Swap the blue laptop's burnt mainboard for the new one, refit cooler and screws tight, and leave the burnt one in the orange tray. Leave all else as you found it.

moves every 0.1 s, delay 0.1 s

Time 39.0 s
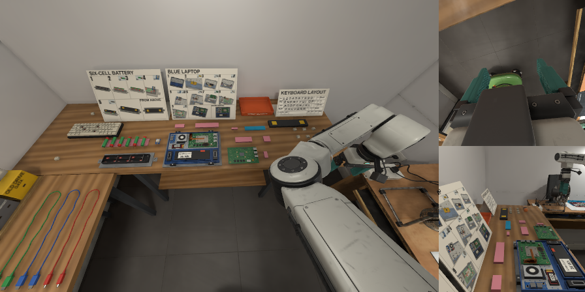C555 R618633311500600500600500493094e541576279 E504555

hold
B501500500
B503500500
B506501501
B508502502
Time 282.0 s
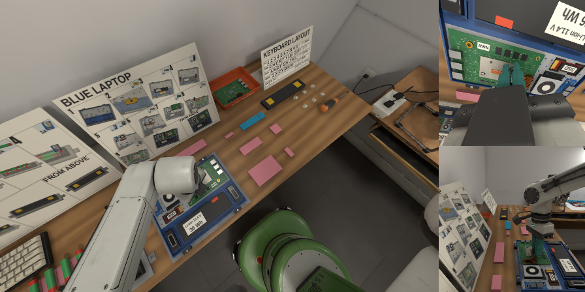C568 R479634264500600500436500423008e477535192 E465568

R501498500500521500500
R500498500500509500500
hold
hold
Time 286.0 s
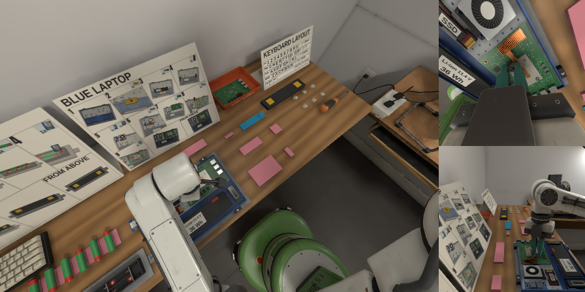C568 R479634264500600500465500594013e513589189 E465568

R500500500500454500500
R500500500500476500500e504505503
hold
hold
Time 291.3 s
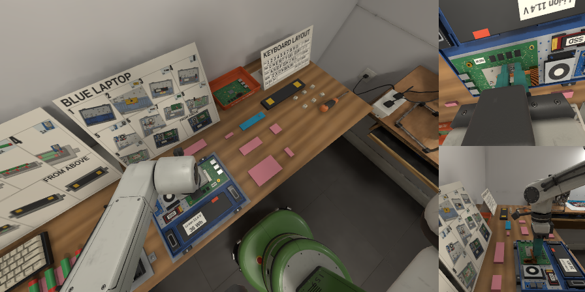C568 R480634264500600500419500441012e477535191 E465568

R500500500500446500500
R500500500500443500500
R500500500500443500500
R501500500500443500500
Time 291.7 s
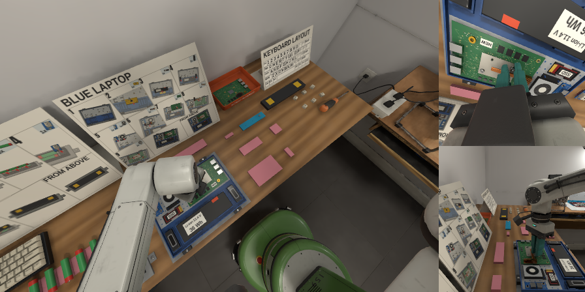C568 R479634264500600500482500402012e482544187 E465568

R501500500500443500500
R500500500500443500500
R500500500499443500500
R500500500499443500500
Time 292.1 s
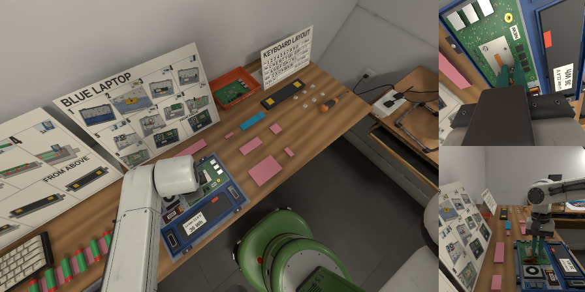C568 R479634264500600500560500420012e489555184 E465568

R500500500500443500500
R500500500500443500500
R500500500500444500500
R500500500500444500500
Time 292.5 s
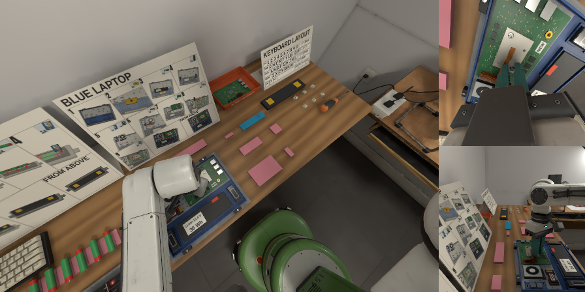C568 R479634264500600500599500488012e497567183 E465568

R500500500499443500500
R501500500499443500500
R501500500500443500500
R500500500500443500500
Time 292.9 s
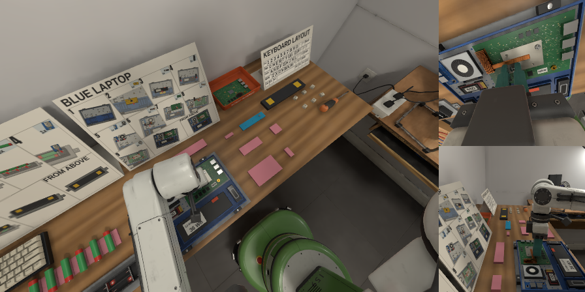C568 R480634264500600500577500564012e506580185 E465568

R500500500500443500500e515520508
R500500500499443500500e505507504
R500500499499443500500e499498500
R500500501500444500500e497496499
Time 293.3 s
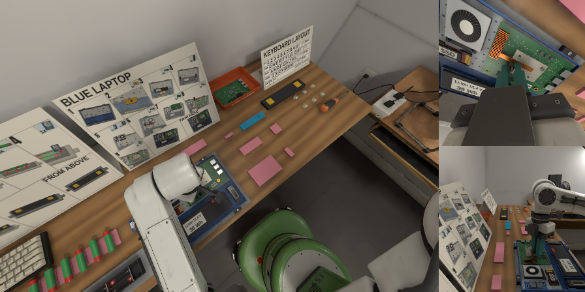C568 R479634264500600500506500600012e510585187 E465568

R500500500500444500500e499499499
R500500500500443500500e499500499
R500500500500443500500e502503501
R500500500500447500500e503503501
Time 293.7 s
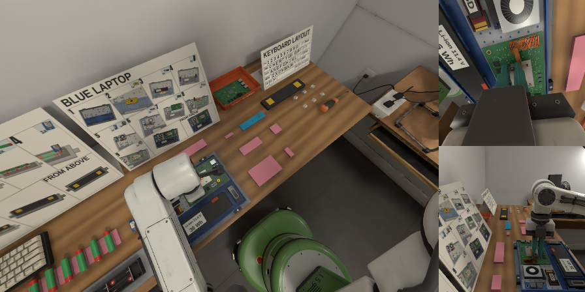C568 R479634264500600500432500573012e510585187 E465568

R500500500500465500500
hold
hold
hold
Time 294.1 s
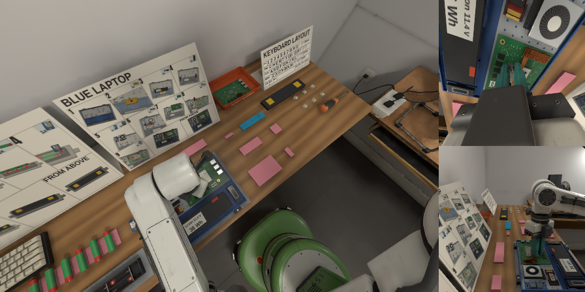C568 R479634264500600500408500540012e511586188 E465568

R501500500500500500488
hold
hold
hold
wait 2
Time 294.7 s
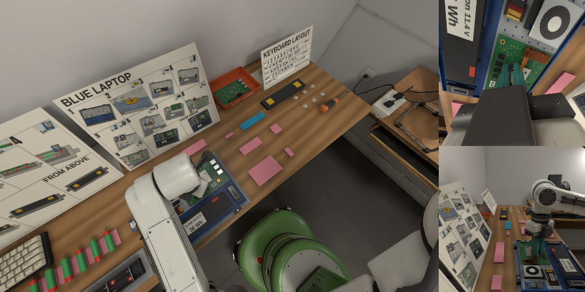C568 R479634264500600500408500540007e511586188 E465568

R500500500500512500500e492491496
R500500500500534500500
R500500500500550500500
R501500500500556500500e475468492
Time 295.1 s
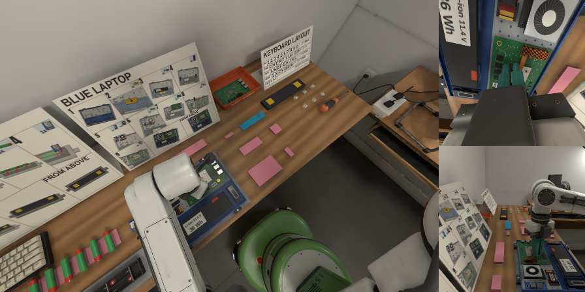C568 R479634264500600500425500566007e505579185 E465568

R501500500500557500500
R501500500500557500500
R501500500499557500500
R501500500499557500500e477468501
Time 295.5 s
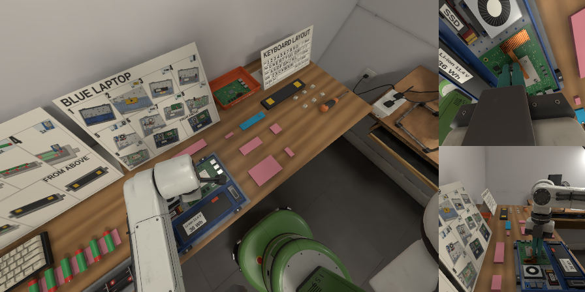C568 R479634264500600501496499600007e496567183 E465568

R501500500499557500500
R501500500499557500500
R501500500499558500500
R501500500499558500500
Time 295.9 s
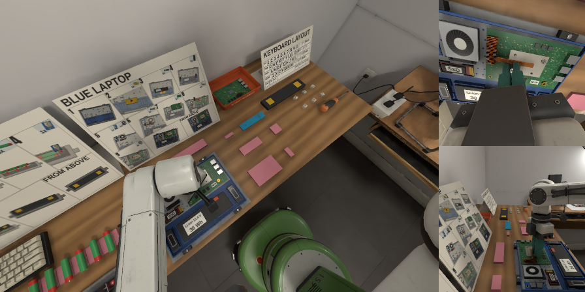C568 R479634264499600501569500572007e488554184 E465568

R501500500499558500500
R501500500499557500500e483472510
R501500500499557500500
R501501500499557500500
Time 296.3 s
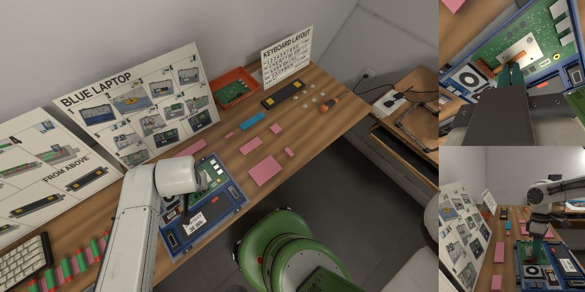C568 R479634264499600500600501499007e482543187 E465568

R501501500499557499500
R501501500499557499500
R501501500499558500500e492487508
R501501500500558500500e496494506
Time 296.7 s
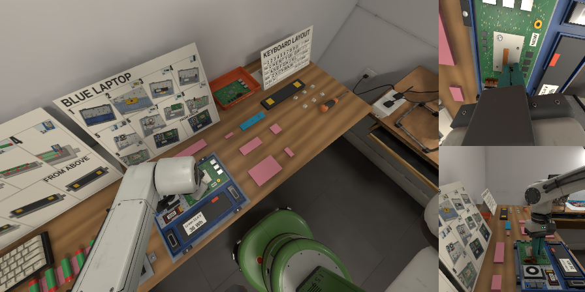C568 R479634264500600500568500427007e477535192 E465568

R501501500500558500500e500501501
R501501500500557500500e499498501
R501501500500557500500e500501501
R501501500499557500500e500503501
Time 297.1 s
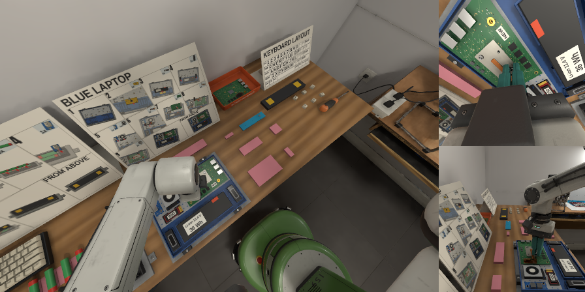C568 R479634264500600500493500400007e477534192 E465568

R501501500499557500500e501504498
R501501500499557499500e502507498
R501501500500545499500e502505498
R501501500500524500500
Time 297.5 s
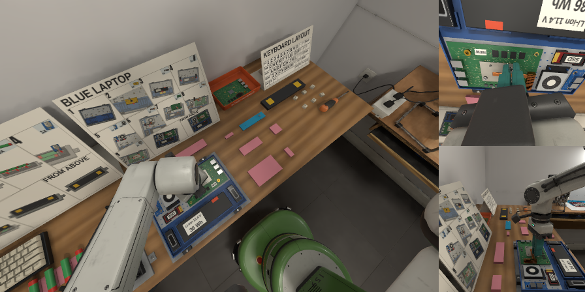C568 R479634264500600500424500435007e478536191 E465568

hold
hold
R501501500500500499514
R501501500500500499505
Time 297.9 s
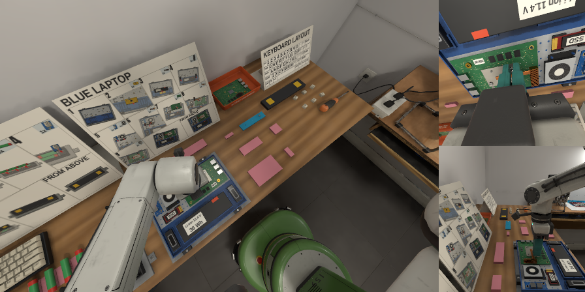C568 R479634264499600500416500445007e477535192 E465568

hold
hold
hold
hold
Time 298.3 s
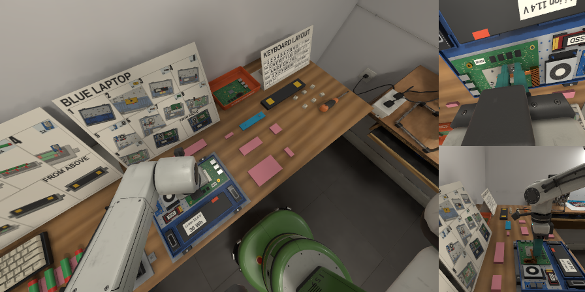C568 R480634264500600500416500446012e477535191 E465568

R500501499500495500500
R500500499500477500500
R500499499499458500500
R499499500499446500500
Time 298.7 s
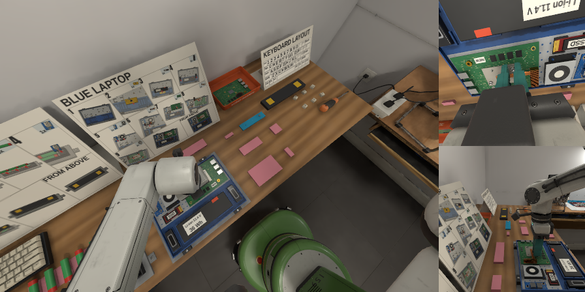C568 R480634264500600500428500430012e479538190 E465568

R499499501500443500500
R499500500500442500500
R500500500500443500500
R500500500500443500500
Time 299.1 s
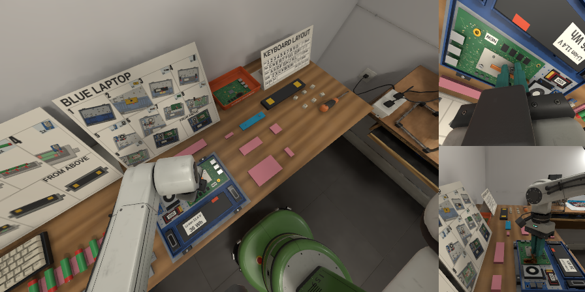C568 R480634264500600500501500400012e485548186 E465568

R500500500500443500500e518530493
R500500500500442500500
R500500500499442500500
R500500500499443500500
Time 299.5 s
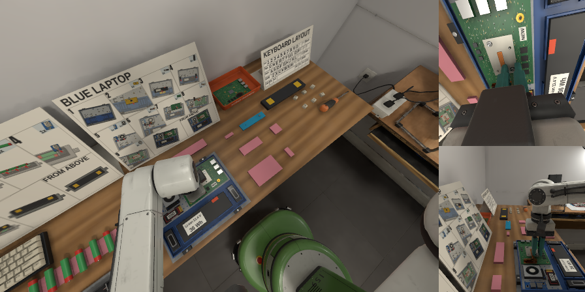C568 R479634264500600500574500433012e492561183 E465568

R501500500500443500500
R501499500500443501500
R500499500499443500500
R500500500499443500500
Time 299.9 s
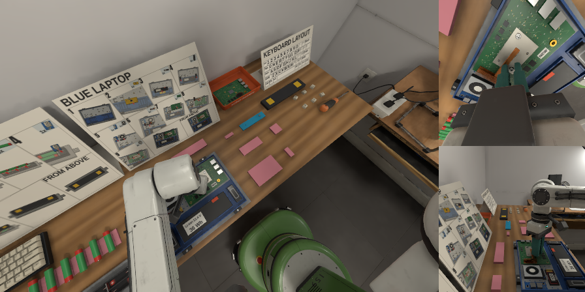C568 R480634264500600500600500508012e500573184 E465568

R500501500500443500500
R500500500500443500500
R500500500500443500500e521525510
R500500500499442500500e510512505
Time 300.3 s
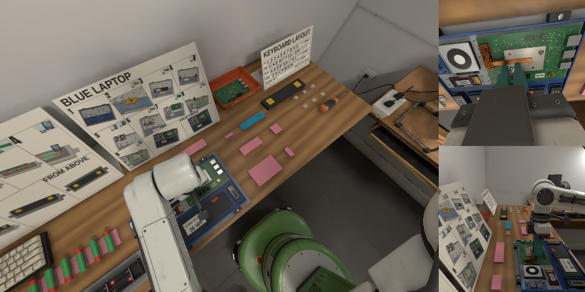C568 R479634264500600500562499578012e510585187 E465568

R500500500500442500500e504505503
R500500500500443500500e501502501
R501499500500443500500e500500500
R501499500500443500500e500500500
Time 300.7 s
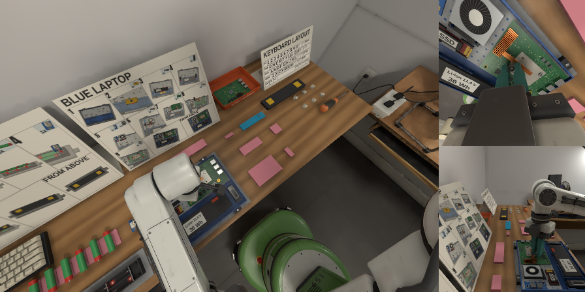C568 R479634264500600500485500599012e511586188 E465568

R500500500500443500500e498498499
R500501500500444500500e495494498
R500501500500448500500e496494498
R500501500500466500500
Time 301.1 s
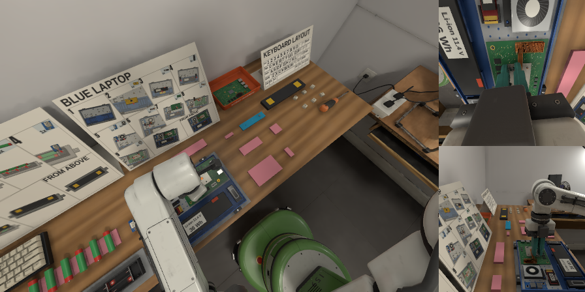C568 R480634264500600500419500558012e510585187 E465568

hold
hold
R500501500500500500500
hold
hold
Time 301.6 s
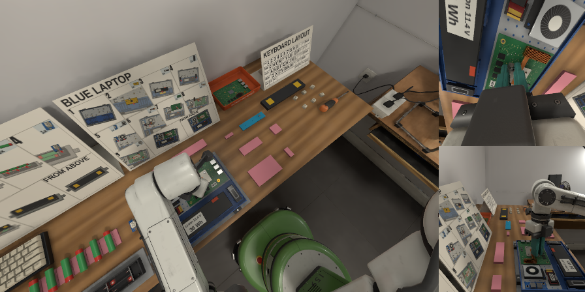C568 R480635264500600500408500540012e510586187 E465568

R500501500500501500488
hold
hold
hold
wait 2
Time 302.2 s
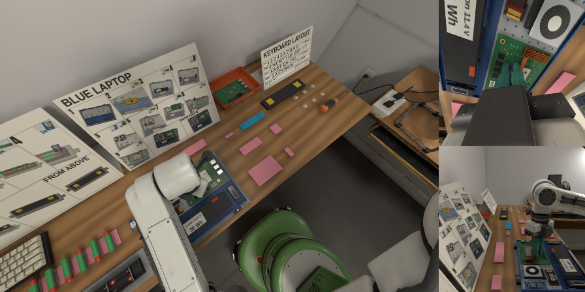C568 R479634264500600500408500540007e511586187 E465568

R500501499500513500500e492491496
R500501499500534500500
R500501499499551500500
R501501500499557500500e474467493
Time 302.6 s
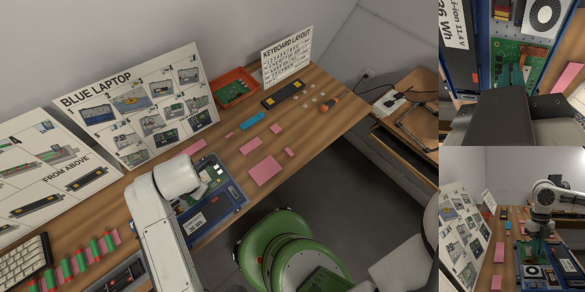C568 R479634264500600500431499572007e505579185 E465568

R501501500499558500500
R500501499500558500500
R500501499499558500500
R500501499499558500500
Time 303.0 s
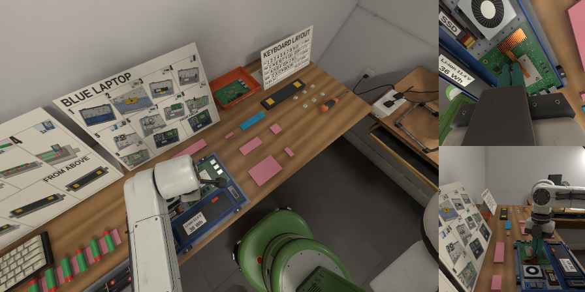C568 R479634264500600501505499600007e496566183 E465568

R501501500499558500500e478468503
R501501500499558500500
R501501500499558500500
R501501499499558500500
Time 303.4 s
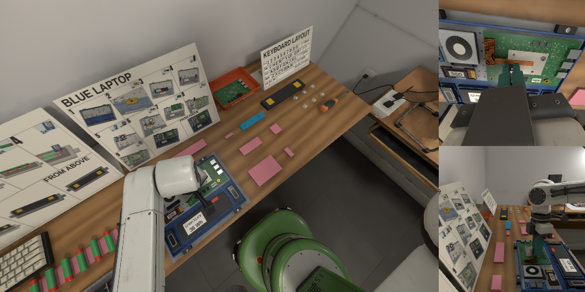C568 R479635264500600500576500565007e488554184 E465568

R501501499500558500500
R500501499499558500500
R500501500499558500500
R500501501500557500500e485475513
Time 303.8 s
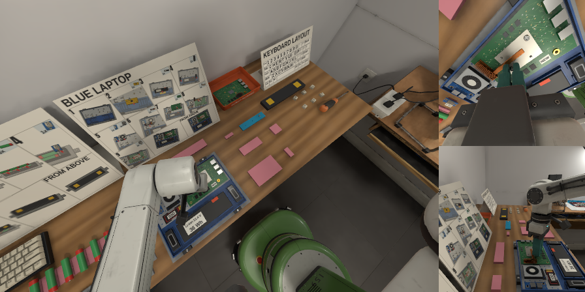C568 R479635264500600500599500488007e482543188 E465568

R501501501500557500500
R501501500500558500500
R501501501500558500500e495492506
R501501500500557500500e499499502
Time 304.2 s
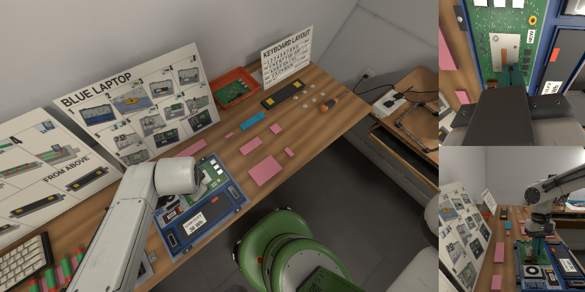C568 R479634264500600500560500420007e477535192 E465568

R501501500500557500500e500501501
R501501500499557500500e499500501
R501501500499557500500e499501502
R502501500500557499500e501503499
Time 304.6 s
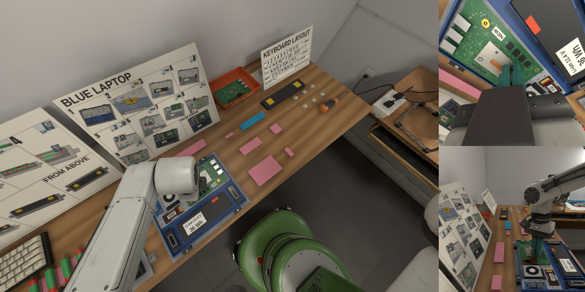C568 R479634264499600500483500401007e477535192 E465568

R502501500500557499500e500501501
R502501499500557500500e501502500
R501501499500545500500e501501498
R501501499500524500500
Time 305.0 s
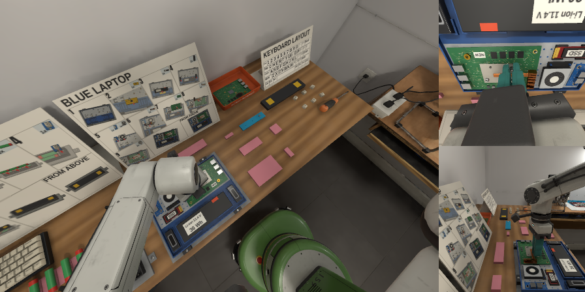C568 R479634264500600501420500440007e477535191 E465568

hold
hold
hold
R500501500499499499514
R500501500499499499505
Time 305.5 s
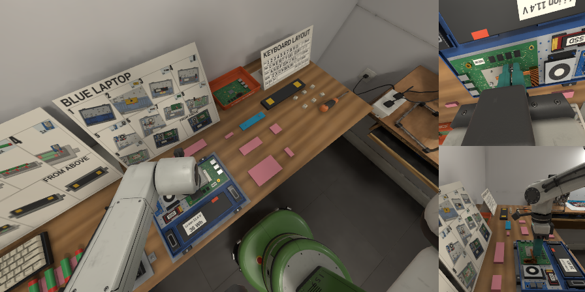C568 R479634264500600501416500446007e477535192 E465568

hold
hold
hold
hold
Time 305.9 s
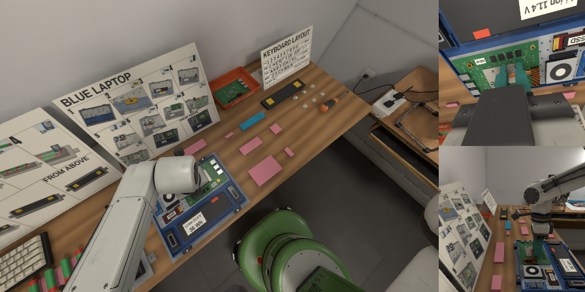C568 R480634264500600500416500446020e477535192 E465568

hold
hold
R501500500500488500500
R501500500500468500500
